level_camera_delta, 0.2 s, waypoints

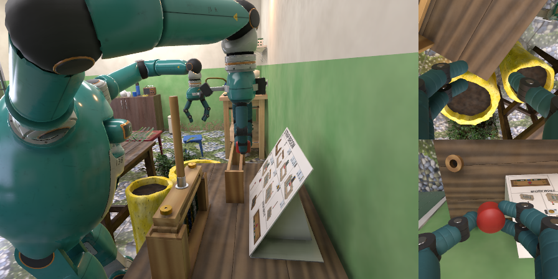R 62 155 491, 1 100 0, 14 0 99, 20, tips 0 -18 144, 12 19 146, -12 19 146. L -68 221 1135, 0 100 -1, -93 0 -37, 45, tips 0 32 145, 12 -31 147, -12 -31 147. Base. Camera 504, -2 28 96, 100 6 0

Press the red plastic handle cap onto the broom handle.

R476456520500513501485t500524488i500479492m500479492 L500500500500500500501t500500500i500499500m500500500 B500500500
